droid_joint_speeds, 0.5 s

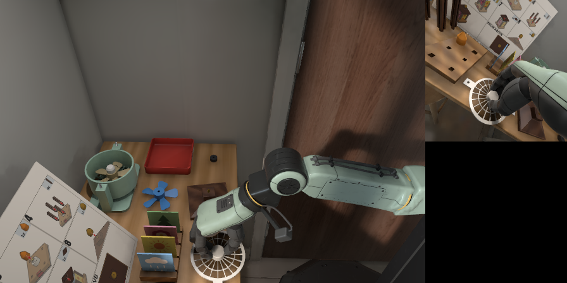R joints -1 -15 117 1 -65 -1, 472 29 777, 0 1 -100, 100 4 0, 23, tips 20 33 149, 31 76 151, 8 76 149, -14 51 70. Torso joints 661. Base. Camera 468 411 1426, 3 -76 -65, -100 -4 0

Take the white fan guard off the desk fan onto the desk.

[0.00, 0.00, -0.02, 0.00, 0.01, 0.00, 0.93, 0.000, 0.000, 0.000, 0.000, 0.000, 0.000, 0.000, 0.000, 0.000, 0.000, 0.000, 0.000, 0.000, 0.000, 0.000, 0.000]
